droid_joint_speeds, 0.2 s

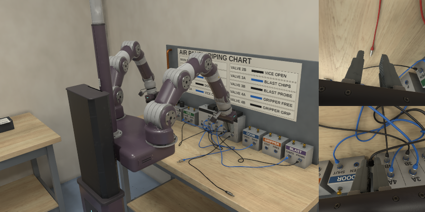R joints -7 44 19 82 -5 14 9, 588 -126 115, 36 2 -93, -5 100 1, 12. L joints 27 34 23 87 21 42 -126, 449 326 139, 3 -25 -97, 99 13 -1, 32. Torso joints 798. Base. Camera -622 -1046 802, 59 74 -34, 77 -64 -6

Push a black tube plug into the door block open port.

[0.04, 0.03, 0.01, -0.01, 0.05, -0.03, -0.08, 1.00, 0.00, 0.00, 0.00, 0.00, 0.00, 0.00, 0.00, 0.66, 0.000, 0.000, 0.000, 0.00]
